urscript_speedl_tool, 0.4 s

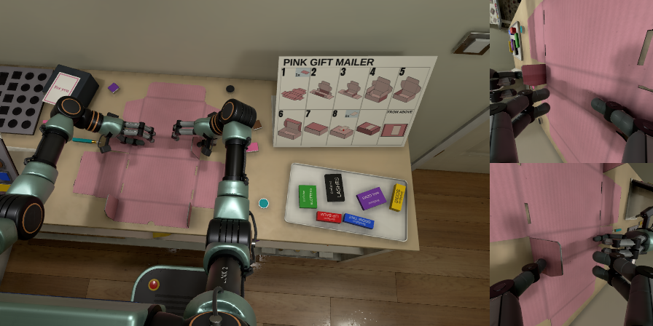R -171 931 418, -66 75 6, -75 -66 6, 67, tips 0 -46 145, 12 38 138, -12 38 138. L -305 965 431, 75 65 -6, -65 76 6, 58, tips 0 37 137, 12 -38 138, -12 -38 138. Base. Camera 1004, 0 94 34, 100 0 0

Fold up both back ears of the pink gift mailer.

speedl(in_tool([0.003, -0.007, 0.091, -0.32, 0.01, 0.01]), a=5) # right
rq_move(135) # right
set_thumb([0.000, 0.005, -0.002]) # right
set_index([0.000, 0.000, 0.000]) # right
set_middle([0.000, 0.000, 0.000]) # right
speedl(in_tool([0.000, 0.000, 0.000, 0.00, 0.00, 0.00]), a=5) # left
rq_move(126) # left
set_thumb([0.000, 0.005, 0.000]) # left
set_index([0.000, 0.000, 0.000]) # left
set_middle([0.000, 0.000, 0.000]) # left
set_base([0.000, 0.000, 0.000])
